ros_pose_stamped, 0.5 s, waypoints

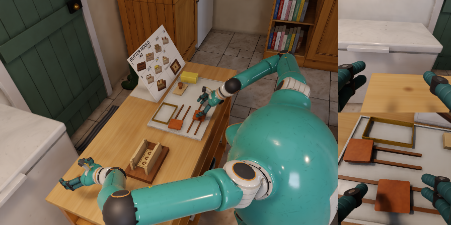R 435 -247 898, 64 16 -75, 35 -93 10, 80, tips 0 -49 145, 12 48 147, -12 48 147. L 638 396 989, 92 16 -35, 17 -99 0, 86, tips 0 52 145, 12 -51 147, -12 -51 147. Base. Camera -61 648 1855, 44 -57 -69, -83 -56 -7
right_pose: {position: {x: 0.4354, y: -0.2474, z: 0.8982}, orientation: {x: -0.917, y: -0.185, z: -0.352, w: 0.015}}
right_gripper: {position: 0.0803}
right_thumb: {thumb_x: 0.0000, thumb_y: -0.0493, thumb_z: 0.1453}
right_index: {index_x: 0.0115, index_y: 0.0479, index_z: 0.1465}
right_middle: {middle_x: -0.0115, middle_y: 0.0482, middle_z: 0.1467}
left_pose: {position: {x: 0.6377, y: 0.3965, z: 0.9889}, orientation: {x: -0.819, y: -0.069, z: -0.568, w: 0.048}}
left_gripper: {position: 0.0862}
left_thumb: {thumb_x: 0.0000, thumb_y: 0.0523, thumb_z: 0.1452}
left_index: {index_x: 0.0115, index_y: -0.0512, index_z: 0.1469}
left_middle: {middle_x: -0.0115, middle_y: -0.0508, middle_z: 0.1466}
base: {forward: 0.0000, left: 0.0000, turn_left: 0.000}

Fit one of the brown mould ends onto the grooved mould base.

right_pose: {position: {x: 0.4337, y: -0.2475, z: 0.8534}, orientation: {x: -0.918, y: -0.181, z: -0.351, w: 0.014}}
right_gripper: {position: 0.0781}
right_thumb: {thumb_x: 0.0000, thumb_y: -0.0465, thumb_z: 0.1453}
right_index: {index_x: 0.0115, index_y: 0.0461, index_z: 0.1465}
right_middle: {middle_x: -0.0115, middle_y: 0.0464, middle_z: 0.1467}
left_pose: {position: {x: 0.6376, y: 0.3962, z: 0.9890}, orientation: {x: -0.819, y: -0.068, z: -0.568, w: 0.048}}
left_thumb: {thumb_x: 0.0000, thumb_y: 0.0521, thumb_z: 0.1452}
left_index: {index_x: 0.0115, index_y: -0.0515, index_z: 0.1469}
left_middle: {middle_x: -0.0115, middle_y: -0.0511, middle_z: 0.1466}
base: {forward: 0.0000, left: 0.0001, turn_left: 0.000}
